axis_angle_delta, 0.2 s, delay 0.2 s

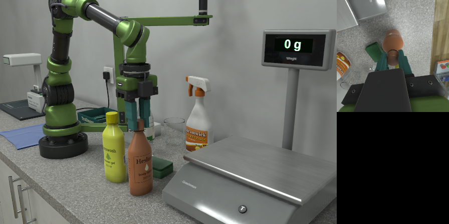R 297 315 192, 0 0 -100, 66 -75 0, 27. Camera 1061 417 429, -96 -3 -26, -3 100 -2

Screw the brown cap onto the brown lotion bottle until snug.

position: -0.1 -0.2 -1.1; rotation: 0.04 -0.14 -0.99 0.1; gripper: 0.0
